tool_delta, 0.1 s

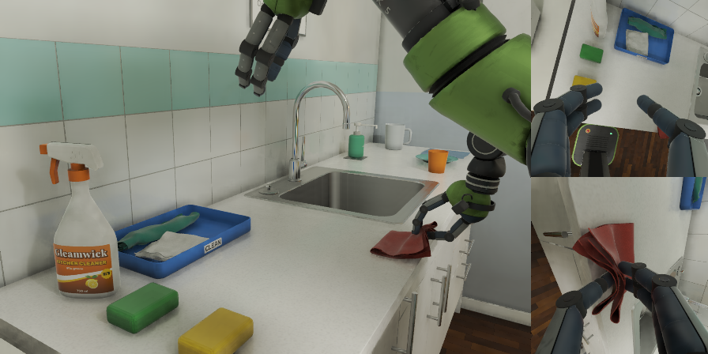R 343 326 863, -61 70 38, -59 -72 37, 0, tips 0 -10 147, 12 7 148, -12 7 147. L -3 1 590, -32 88 35, 41 -21 89, 44, tips 0 31 145, 12 -30 147, -12 -30 147. Base. Camera 381, 0 24 97, 100 -1 0

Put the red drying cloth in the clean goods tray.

R500511498503499500500t500519491i500483492m500486494 L500500500500500500501t500500500i500500500m500500500 B500500500
